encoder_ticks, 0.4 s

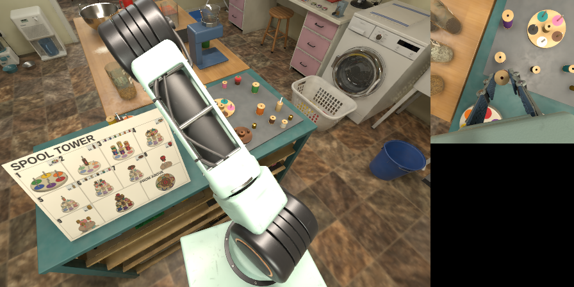R joints -27 52 -23 73 4 48 53, 682 92 122, 22 -20 -96, -66 -75 1, 35. Torso joints 429. Base. Head -18 54. Camera -10 113 696, 56 -18 -81, -30 -95 0
1737,2637,1788,2880,2099,2592,2648,35,429,0,0,2048,1848,2666

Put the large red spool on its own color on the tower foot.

1644,2661,1788,2825,2093,2642,2733,27,429,0,0,2048,1849,2666
